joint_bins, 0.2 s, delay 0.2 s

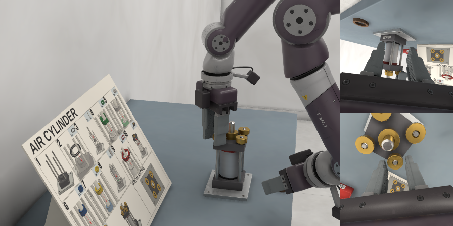R joints -26 57 23 59 0 41 -25, 511 30 138, 0 -1 -100, -78 62 0, 34. L joints 4 52 64 95 -32 -80 -20, 350 91 80, 66 -48 -58, 59 81 0, 42. Torso joints 889. Base. Camera 173 1162 633, 34 -87 -35, -93 -37 1

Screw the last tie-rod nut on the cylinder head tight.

127 126 129 131 126 127 46 93 128 128 128 128 128 128 128 114 128 128 128 128
